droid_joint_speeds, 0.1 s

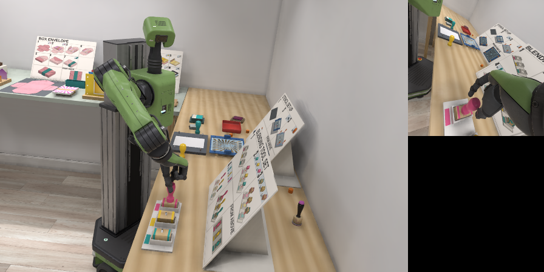R joints -40 133 71 73 68, 492 -401 97, 0 0 -100, 15 99 0, 8, tips -3 30 124, 32 63 125, 7 43 72, -10 41 64. Torso joints 515. Base. Camera 1076 -1162 675, -49 78 -39, 82 56 10

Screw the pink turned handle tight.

[0.00, 0.00, 0.00, 0.00, 0.00, 1.00, 0.042, 0.048, -0.011, -0.030, -0.049, -0.020, 0.000, 0.000, 0.000, 0.000, 0.000, 0.000, 0.000, 0.000, 0.000, 0.00]
